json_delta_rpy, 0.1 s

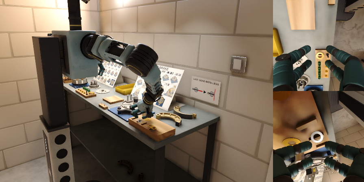R 292 -229 62, -3 56 -83, -93 28 23, 22, tips 19 -19 109, 19 19 109, -19 19 109, -19 -19 109. L 303 334 200, 0 0 -100, -100 -2 0, 32, tips 19 24 131, 19 -24 131, -19 -24 131, -19 23 131. Base. Camera -319 -1090 527, 55 79 -29, 82 -57 0

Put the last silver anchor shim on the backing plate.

{"right": {"position": {"x": -0.6, "y": 1.2, "z": -2.5}, "grip": 0.20}}
